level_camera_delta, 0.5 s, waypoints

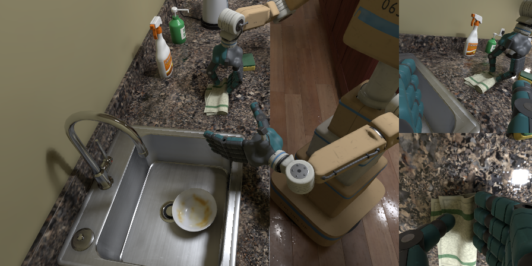R 49 733 892, -10 100 1, 99 10 -14, 31, tips 0 -32 181, 43 25 184, 14 25 184, -14 25 184, -43 25 184. L 65 658 570, -57 11 81, 78 -23 58, 156, tips 0 97 180, 43 -93 183, 14 -93 183, -14 -93 183, -43 -93 183. Camera 1650, -6 77 64, 100 8 0

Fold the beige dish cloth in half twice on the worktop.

R499500499501500500497t500503500i500500499m500500499r500500499l500500499 L500500500
